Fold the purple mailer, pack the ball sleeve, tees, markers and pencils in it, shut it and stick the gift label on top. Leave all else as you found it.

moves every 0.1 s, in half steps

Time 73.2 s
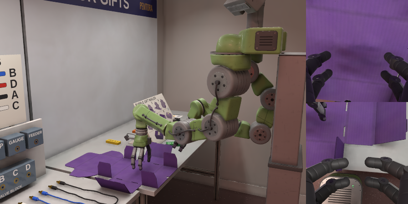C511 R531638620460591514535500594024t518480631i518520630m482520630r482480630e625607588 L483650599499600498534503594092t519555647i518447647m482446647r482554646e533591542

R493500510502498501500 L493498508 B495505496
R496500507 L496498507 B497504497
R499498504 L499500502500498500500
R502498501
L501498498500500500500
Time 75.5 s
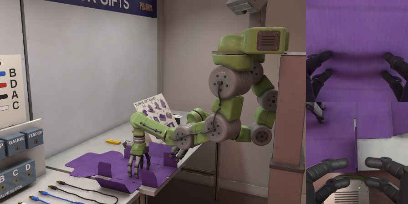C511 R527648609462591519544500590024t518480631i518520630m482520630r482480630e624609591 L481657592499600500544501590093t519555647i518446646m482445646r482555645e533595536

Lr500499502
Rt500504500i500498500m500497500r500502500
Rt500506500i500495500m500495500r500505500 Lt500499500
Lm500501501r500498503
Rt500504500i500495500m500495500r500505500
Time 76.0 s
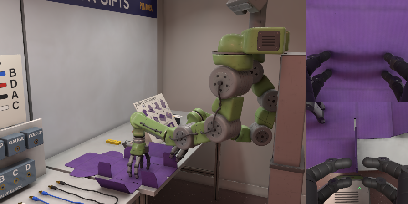C511 R527648609462591519544500590015t518485631i518516630m482516630r482483630e625609591 L481657592499600500544501590092t518554646i518446646m482445646r482555646e533595536

Ri500495500m500495500r500505500 Lm500502501
Rt500502500i500495500m500495500r500505500
Rt500503500i500495500m500495500r500505500
Rt500503500i500495500m500495500r500505500
Rt500504500i500495500m500495500r500505500
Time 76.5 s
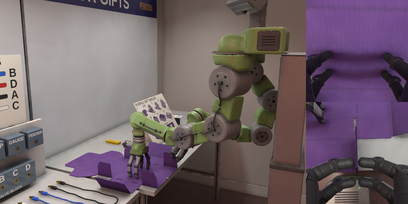C511 R527648609462591519544500590004t518489631i518509630m482509631r482491630e625609591 L481657592500600500544500590091t518554646i518446646m482446647r482555647e533594536

Rt500504500i500495500m500495500r500505500
Rt500504500i500496500m500496500r500504500
Rt500502498i500496497m500496497r500504497
Rt501507494i500488491m500488491r500512491 Lr500497502
Rt501512490i500480485m500481485r500519485
Rt500513489i500479484m500480484r500520484
Rt500514490m500479484r500521484 Li500500501
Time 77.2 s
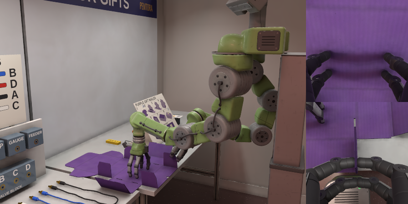C511 R527648609462591519544500590000t518492630i518506630m482505629r482495629e625609591 L481657592500600500544500590092t518554646i518446646m482445647r482554647e533594536

R496498501r500520485
R490492505i500478484 Lm500503501
R481486509
R474478511 Lm500503500
R469470514
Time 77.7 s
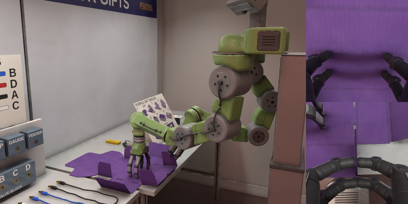C511 R523645611463591518544500590000t519492630i518506630m482505629r482495629e621609591 L481657592500600500544500590092t518554646i518446647m482446647r482554647e533595536

R463466518
R458466521
R456470520
R454466520t499516488i501477481m500478485r500522486
R451472523 Lm500501500
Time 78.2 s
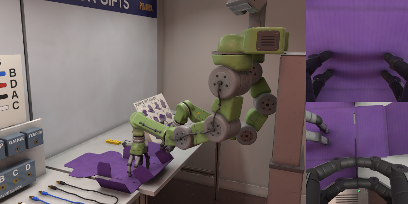C511 R513639616463591518544500590000t518493632i518506632m482505629r482495629e608609592 L480657592499600500544500590092t518554646i518446647m482447647r482555647e533595536

R449480525 Li500500499
R449496525t500516487i501477479r500522485 Lm500500501r500496501
R449508525i500478483m500477484
R451532525i500478483r500522484
R456540522 Lm500499500
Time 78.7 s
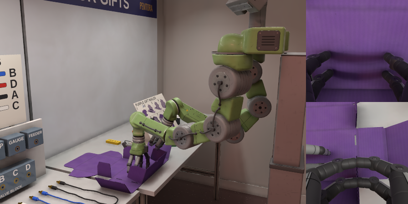C511 R499638622461590519544500590000t518495630i518504630m482505629r482495629e594608595 L480657592499600500544501590092t518554646i518446646m482448647r482555646e533594536

R475538514 Lm500498500r500494502
R494526505t501514489i500479483m500478485r500522485
R494498505t501508493i500487489m500486491r500514491
R478474512499500498500t500495498i500503497m500502498r500497498 Lm500498501
R445466530498500493500t500485500i500516500m500515501r500485501 Lm500497501r500494502
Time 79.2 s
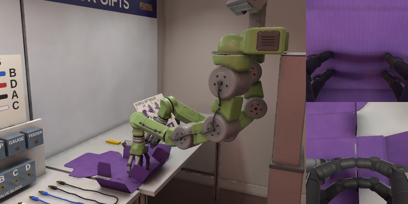C511 R493635626463591518544500590000t519492629i518505628m482506629r482494629e587607597 L480657592500600500544500590092t518554646i518446646m482447646r482555646e533594536

R419478541493500488500t500485501i500517501m500516501r500484501 Lr500494502
R402490548492500485500t500489502r500487502 Lr500494502
R399496552492500483500t500496501m500506501
R400500550492500483500
R407504547492500485500t500501500 Li500500501m500497501r500493503
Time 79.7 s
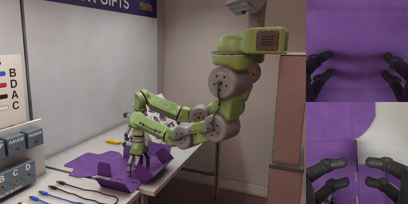C511 R470633637477596512544500590027t519478631i518521630m482521631r482479630e556591607 L480657592500600500544500590092t518554646i518446646m482447647r482555646e533594536

R433512535494500492500i500500501
R463520518497500497500i500499500m500499500r500501500
R486518506 Lm500496500
R496508501i500499500
hold
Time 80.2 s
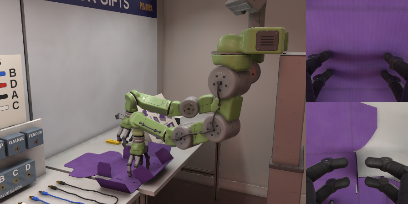C511 R460636642481598509544500590025t519480631i518520630m482520631r482480630e545581612 L480657593500600500544500590092t518554646i518446647m482447647r482554647e533594536

L507530490r500494502
hold
hold
R498502499 Li500501499r500494501
R498504501
hold
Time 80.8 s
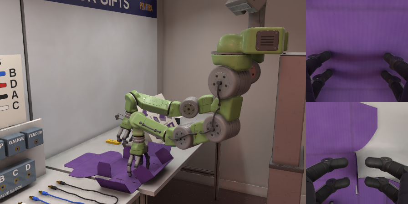C511 R460637642481598509544500590025t519480631i518520631m482520631r482480630e545582612 L480657593500600500544500590091t518554646i518447646m482446647r482554646e533594536

Lm500496500
hold
Li500499501m500496500
R496500499
R490498499501498498500
R488508497 Lr500494502
R493526496
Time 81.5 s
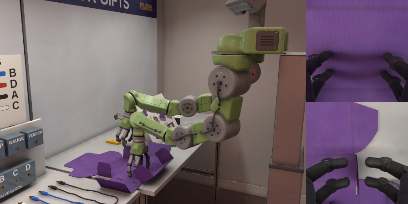C511 R458637642482598509543500590025t519480631i518520631m482520631r482480630e543580613 L480657593500600500544500590092t518554646i518446647m482446647r482554646e533594536

R499542498
R500548500 Lt500501500
R500550500
R500544500
R501532498
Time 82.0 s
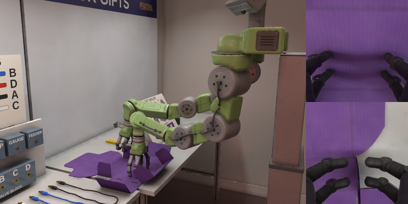C511 R458649642482598509543500590025t519480631i518520631m482520631r482480630e543582613 L480657593499600500544500590092t518554647i518446647m482446647r482554646e533594536

hold
R501504498 Lm500495499
Li500500499
Rt500505500i500495500m500495500r500505500
Lm500501500r500494503
